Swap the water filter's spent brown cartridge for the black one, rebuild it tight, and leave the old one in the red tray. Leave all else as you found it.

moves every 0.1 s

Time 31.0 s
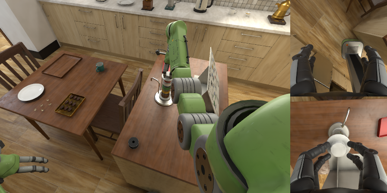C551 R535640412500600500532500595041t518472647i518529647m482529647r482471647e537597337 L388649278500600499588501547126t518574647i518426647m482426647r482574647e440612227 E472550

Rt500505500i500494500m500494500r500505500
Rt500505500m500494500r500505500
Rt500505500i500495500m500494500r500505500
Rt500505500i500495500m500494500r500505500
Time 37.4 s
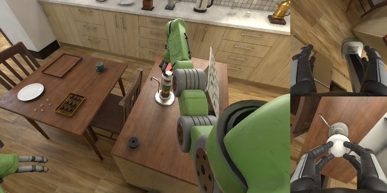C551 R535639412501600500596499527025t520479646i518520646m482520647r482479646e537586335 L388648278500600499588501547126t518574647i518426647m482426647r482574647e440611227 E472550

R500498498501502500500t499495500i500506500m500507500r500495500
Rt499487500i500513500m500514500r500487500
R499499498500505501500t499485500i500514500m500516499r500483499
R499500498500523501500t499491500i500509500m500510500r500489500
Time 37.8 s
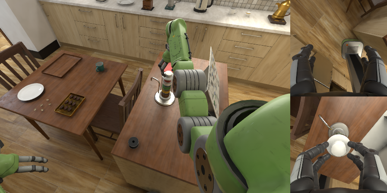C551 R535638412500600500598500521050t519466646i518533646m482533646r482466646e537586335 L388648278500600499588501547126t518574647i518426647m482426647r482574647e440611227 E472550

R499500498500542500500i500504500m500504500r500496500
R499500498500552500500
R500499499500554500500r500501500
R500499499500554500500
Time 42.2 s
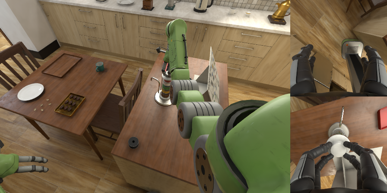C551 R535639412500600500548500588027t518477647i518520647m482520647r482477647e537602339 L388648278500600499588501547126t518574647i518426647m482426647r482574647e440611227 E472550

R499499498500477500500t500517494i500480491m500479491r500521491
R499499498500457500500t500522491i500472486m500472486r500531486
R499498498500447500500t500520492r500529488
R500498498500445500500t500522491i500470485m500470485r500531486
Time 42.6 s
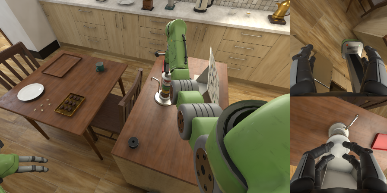C551 R535639412500600500489500599020t519481646i518518645m482517646r482481646e537601339 L388648278500600499588501547126t518574647i518426647m482426647r482574647e440611227 E472550

R500498498500444500500t500524489i500467482m500467482r500533483
R500498497500444500500t499526487i500463479m500464479r500537480
R500498498500444500500t499525488
R500498498500444500500r500536480
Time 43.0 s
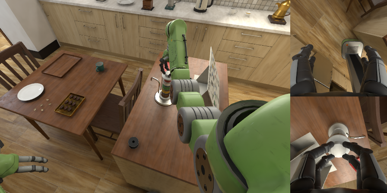C551 R535639411500600500420500560020t519482645i518518645m482517646r482481645e537601338 L388648278500600499588501547126t518574647i518426647m482426647r482574647e440611227 E472550

R500497498500444500500
R500497498500444500500
R500497498500445500500
R500497498500444500500
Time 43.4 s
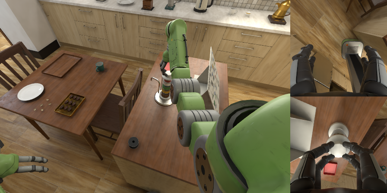C551 R535639411500600500401500484020t519482645i518518645m482517646r482481645e537599338 L388648278500600499588501547126t518574647i518426647m482426647r482574647e440611227 E472550

R500497498500444500500
R501497498501444500500
R501497499501444500500
R501497499500444500500
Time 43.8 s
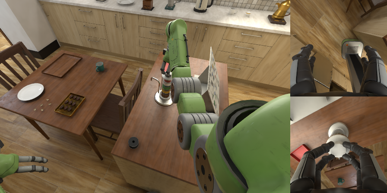C551 R535639411500600500444499417019t519482645i518518646m482517646r482481645e537597337 L388648278500600499588501547126t518574647i518426647m482426647r482574647e440611227 E472550

R501497499500444500500i501464480m501464480
R500497499501444500500i501463479m501465480r501536481
R500497499501445500500i501464480m501465480r501536481
R501497499500444500500e499493499
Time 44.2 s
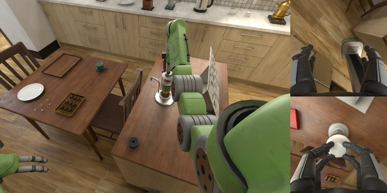C551 R535639411500600499522499402019t519482645i518518646m482517646r482482645e537593336 L388648278500600499588501547126t518574647i518426647m482426647r482574647e440611227 E472550

R501497499500444500500i501463480m501464480r501536481
R500497500501445500500i501463479m501464480r501536481
R500497500501445500500i501463480m501464480r501535481
R500497499501444500500t498524488i501464480m501464480r501535481
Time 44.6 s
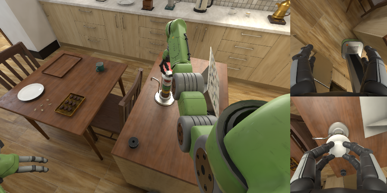C550 R535639412500600500586499449019t520483645i518518646m482517646r482482646e537590336 L388648278500600499588501547126t518574647i518426647m482426647r482574647e440611227 E472550

R500497499500444500500i501463479m501464480r501535480
R500497499500448500500i501462479m501464480r501535481
R499497499500467500500i501462479m501464480r501535481
Ri501463479m501464480r501535481
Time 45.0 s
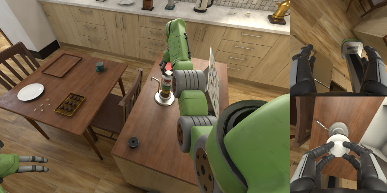C551 R535638412501600500600499506019t519482645i518518646m482517646r482482646e537587335 L388648278500600499588501547126t518574647i518426647m482426647r482574647e440611227 E472550

R500497499501498501500i501463479m501464480r501535480
Ri501462479m502464480r502535481
Ri502463479m502464480r502535481
R499497499500501500500t499519491i501471485m501472486r501528486
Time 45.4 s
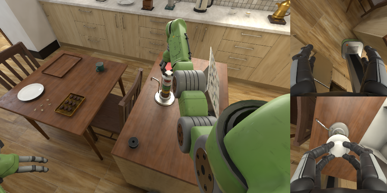C551 R535638412500600500600500507019t519482645i518518646m482517646r482482646e537587335 L388648278500600499588501547126t518574647i518426647m482426647r482574647e440611227 E472550

Rt500507498i500489497m500490497r500510497
R500497499t500499500i500501500m500501500r500499500
R500497499500502500500t500499500i500501500r500499500
Rt500498500i500501500m500501500r500499500
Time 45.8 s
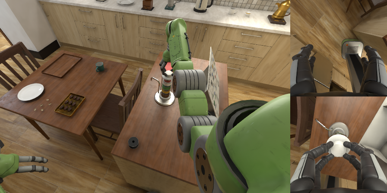C551 R535638412500600500600500506024t520480646i518520646m482520646r482479646e537587335 L388648278500600499588501547126t518574647i518426647m482426647r482574647e440611227 E472550

R499498500501502500500t500498500i500502500m500502500r500499500
R500498500501502500500t499494500i500506500m500507500r500495500
R500499499500502500500t499488500i500514500m500514500r500487500
R500500498500506500500t499488500i500514500m500517499r500483499
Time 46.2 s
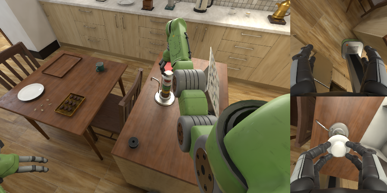C551 R535638412500600500600500504042t519471646i518529647m482529647r482472646e537586336 L388648278500600499588501547126t518574647i518426647m482426647r482574647e440611227 E472550

R500500498500524500500i500509500m500510500r500489500
R500499498500543500500m500503500r500496500
R499499497500554500500
R499500497500556500500
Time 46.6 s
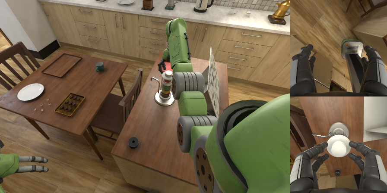C551 R535638412500600500583500445053t518466646i518535646m482535646r482464646e537590335 L388648278500600499588501547126t518574647i518426647m482426647r482574647e440611227 E472550

R499500497500556500500
R500499498500556500500
R500499499500555500500
R500499499500555500500
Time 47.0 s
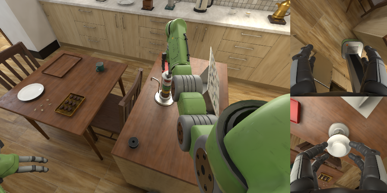C551 R535638412500600500517500402053t518466646i518535646m482535646r482464646e537593336 L388648278500600499588501547126t518574647i518426647m482426647r482574647e440611227 E472550

R500499498500555500500
R500499498500556500500
R500499498500555500500
R499498498500555500500
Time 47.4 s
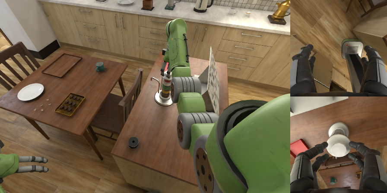C551 R535638411500600500441500419053t518466646i518535646m482535646r482464646e537597337 L388648278500600499588501547126t518574647i518426647m482426647r482574647e440611227 E472550

R500499498500556500500
R500499499500556500500
R501498499500555500500
R500498498500555500500
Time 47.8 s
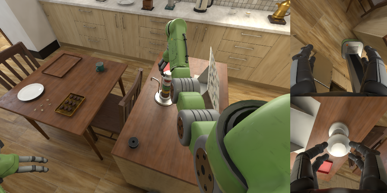C551 R535638412500600500401500488053t518466646i518535646m482535646r482464646e537599338 L388648278500600499588501547126t518574647i518426647m482426647r482574647e440611227 E472550

R500498498500556500500
R500499498500556500500
R500498498500556500500
R499499497500555500500
